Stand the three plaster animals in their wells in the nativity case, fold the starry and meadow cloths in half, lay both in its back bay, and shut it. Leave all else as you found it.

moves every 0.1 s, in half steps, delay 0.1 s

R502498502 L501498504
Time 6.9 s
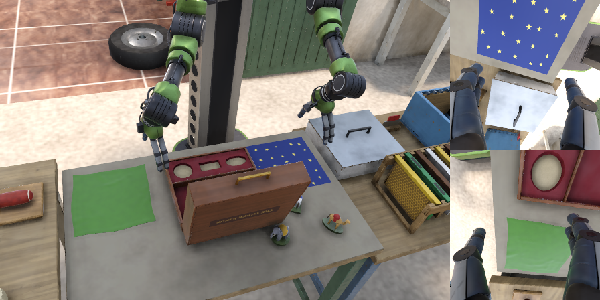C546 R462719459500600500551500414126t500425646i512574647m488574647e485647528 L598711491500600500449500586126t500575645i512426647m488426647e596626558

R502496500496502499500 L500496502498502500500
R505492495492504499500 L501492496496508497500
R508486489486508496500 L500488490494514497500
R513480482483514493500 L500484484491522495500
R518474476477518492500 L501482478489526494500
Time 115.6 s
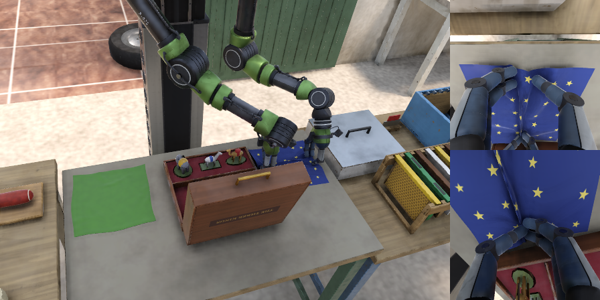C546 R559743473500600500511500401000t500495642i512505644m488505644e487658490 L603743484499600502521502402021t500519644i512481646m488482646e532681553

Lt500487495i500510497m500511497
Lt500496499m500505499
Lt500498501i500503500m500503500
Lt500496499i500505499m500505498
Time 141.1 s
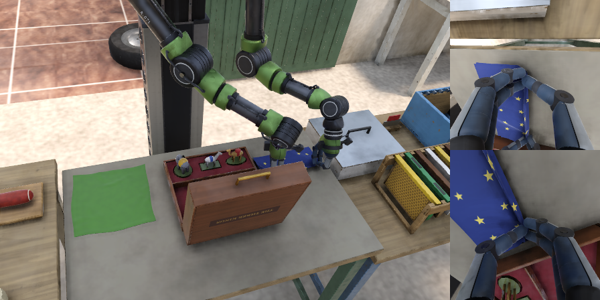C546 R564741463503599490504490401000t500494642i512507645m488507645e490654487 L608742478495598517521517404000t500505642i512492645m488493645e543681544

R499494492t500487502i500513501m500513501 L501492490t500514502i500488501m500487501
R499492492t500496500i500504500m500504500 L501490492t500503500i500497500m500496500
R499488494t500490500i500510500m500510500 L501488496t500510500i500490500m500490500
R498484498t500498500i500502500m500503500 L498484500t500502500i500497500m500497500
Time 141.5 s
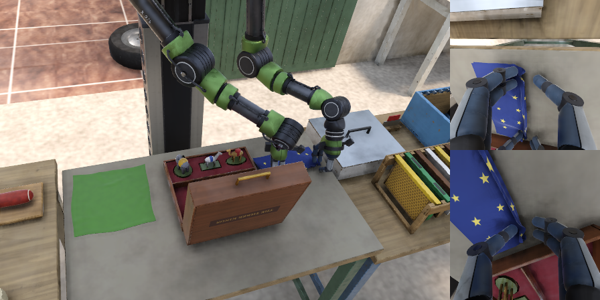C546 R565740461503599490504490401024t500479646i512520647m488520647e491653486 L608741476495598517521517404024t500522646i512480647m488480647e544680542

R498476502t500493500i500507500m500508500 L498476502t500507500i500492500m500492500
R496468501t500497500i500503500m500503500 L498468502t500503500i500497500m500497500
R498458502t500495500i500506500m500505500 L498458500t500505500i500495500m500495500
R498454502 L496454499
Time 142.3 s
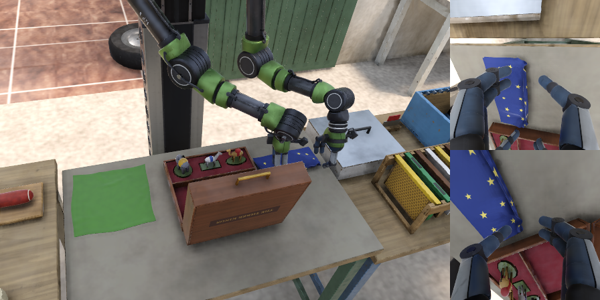C546 R565731461503599490504489401044t500469646i512531647m488530647e488656487 L608732475495599516521517404044t500531646i512470647m488470647e544680542

hold
R493488505498504500500 L493486505498504500500
R487474508498508498500t500498500i500501500m500501500 L485474508496508499500t500501500i500499500m500499500
R478456513497514495500 L474456512492512499500
R468444513495520495500m500502500 L466444513490516499500t500502500i500498500m500498500
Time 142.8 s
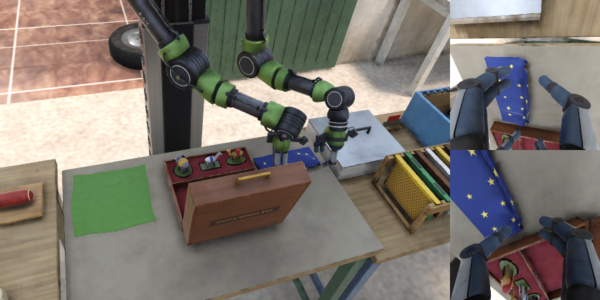C546 R564729461503599489502489401045t500469646i512531647m488530647e486658488 L607730476495599516519516403044t500531646i512469647m488470647e544681543

R458436512493524495500i500501500 L456436512488520498500
R450434511491526493500t500498500i500502500m500502500 L450434509486524498500t500502500i500498500m500498500
R444440508491528493500 L445440504486526500500
R439450505491530493500 L441448501486526500500
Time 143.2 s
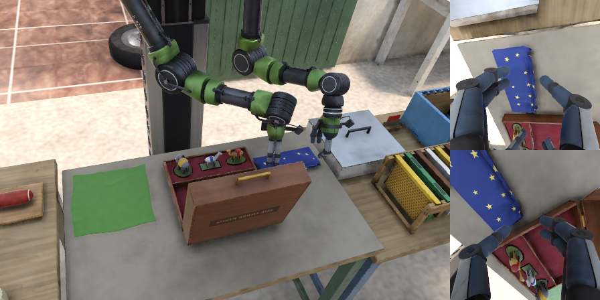C546 R558719463505599485488485402048t500467646i512532647m488532647e476666493 L601720477498600509508509401048t500533646i512468647m488468647e539681547

R433462500495536493500 L436458498490530499500
R428470495501540494500 L432466494492536499500
R421476488505544495500 L424474493494540497500
R416480483505544495500 L418478492496542497500
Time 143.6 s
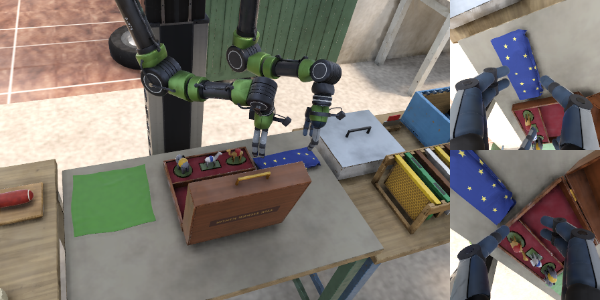C546 R547711463506598480468483407050t500466646i512533647m488533647e464673498 L591712477500600502490502401049t500534646i512467647m488467647e534681552

R410482482505544495500 L410480491496542497500
R403482483505544493500 L407480486494542499500
R396486480505544493500 L403482483494540499500
R392490478505544495500 L404482479494540497500
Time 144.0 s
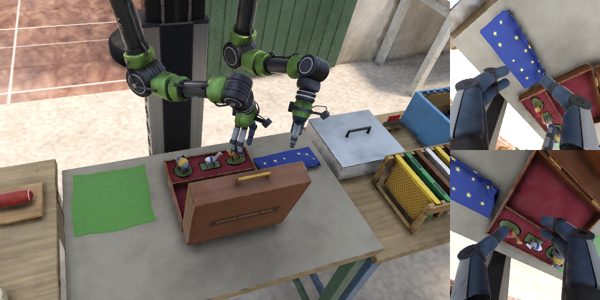C546 R532708460505598482444488418050t500466646i512533647m488533647e452678501 L576708475502600499465500406049t500534646i512467647m488467647e531681556

R391492473505544495500 L402486479496540497500
R393492472505544495500 L402488477496542497500
R391492471505544495500 L402492477494542499500
R389492473503544494500 L402494477494542499500
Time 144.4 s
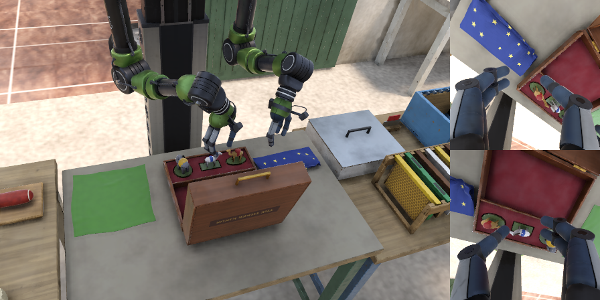C546 R514706455504599484424493436050t500466646i512533647m488533647e439680508 L559706471504600496444499417049t500534646i512467647m488467647e531681559

R388492477503544494500 L402496479494540499500
R390494479503544494500 L400494479494540499500
R396498478505544497500 L400492479496540497500
R400500477505544497500 L402492479496542497500
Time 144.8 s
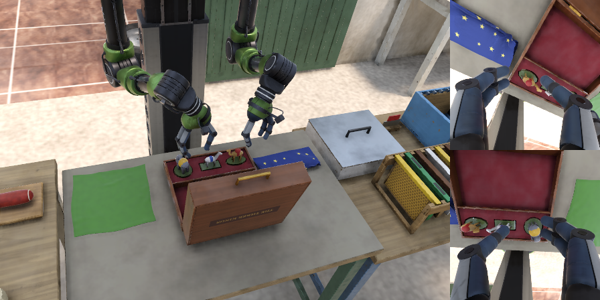C546 R495705450505599486409498458050t500466646i512533647m488533647e430681517 L542705466504600492425498434049t500534646i512467647m488467647e533681560

R403502473504544499500 L404496477496544497500
R403502471504544499500 L405500476499544496500
R403504469504542499500 L403500475499544496500
R401504471504542499500 L401502475499544494500
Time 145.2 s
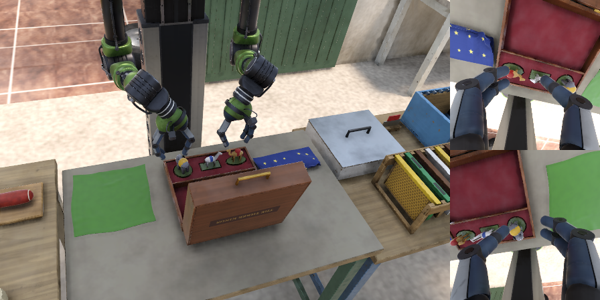C546 R477705446503599488401501483050t500466646i512533647m488533647e427681524 L525704462505599489410499456049t500534646i512467647m488467647e535681556

R401502473504544499500 L399502475499544496500
R400502477504544501500 L399506475499544496500
R402504479506544501500 L399506475499544496500
R402508479506542501500 L399508473499544494500
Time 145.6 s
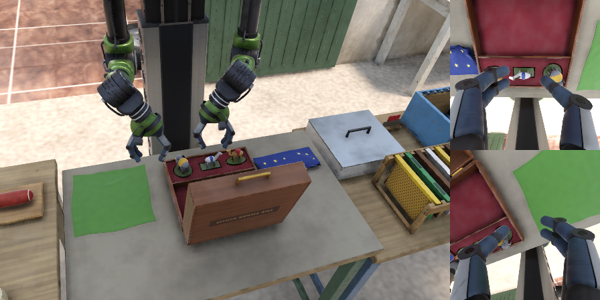C546 R460706441502600491400503509050t500466646i512533647m488533647e429680528 L508705457506599488402503481049t500534646i512467647m488467647e535681547

R404510477506542499500 L403504473499544494500
R409512476504542499500 L405504476499544494500
R412510479504544499500 L409502474499546496500
R416508479504544501500 L411504474501546496500
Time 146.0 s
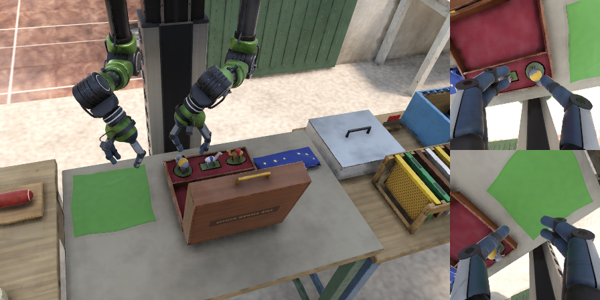C546 R445707437502600494405503531050t500466646i512533647m488533647e431681527 L493706453506599486400507504049t500534646i512467647m488467647e530680536

R422510480504542501500 L417506475501544496500
R428514479504540501500 L422510480501544496500
R433520478504538501500 L426518481503544496500
R435526478504536503500 L428528479505544497500
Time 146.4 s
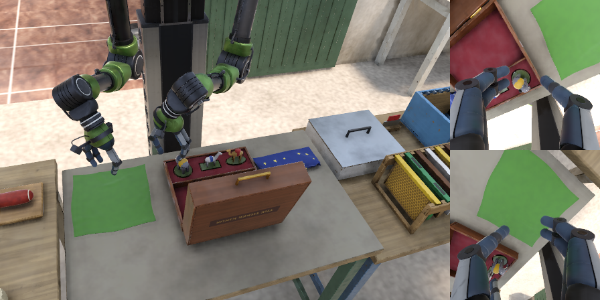C546 R429710432501600497418503557050t500466646i512533647m488533647e432681525 L476708447505599484406511534049t500534646i512467647m488467647e523677525

R436534480504536503500 L431540475509544497500
R440540483504536503500 L433548476509544497500
R444546483504536503500 L441554477509544497500
R450550484504534503500 L450558480507544497500
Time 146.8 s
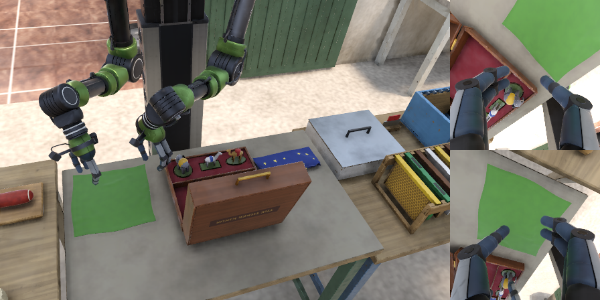C546 R418716428501600500433501574050t500466646i512533647m488533647e432681521 L463714443504599487419511558049t500534646i512467647m488467647e516672515

R459554488504532503500 L462560484506542499500
R471556490502530502500 L469558489508540499500
R481554495502524502500 L481556493508530501500
R488552498500518502500 L490552497508522501500
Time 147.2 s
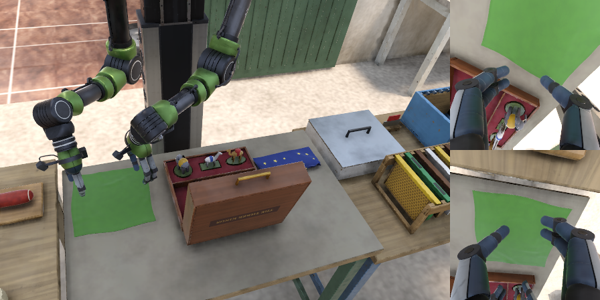C546 R410725426500600502449498586050t500466646i512533647m488533647e432681520 L455725439503600491437509577049t500534646i512467647m488467647e509665506

R494548499500512502500 L496548499508514501500
R498546500500510502500 L498542500506510503500
R498538500 L498534502504508503500
R498530500500504500500 L501526504504506503500
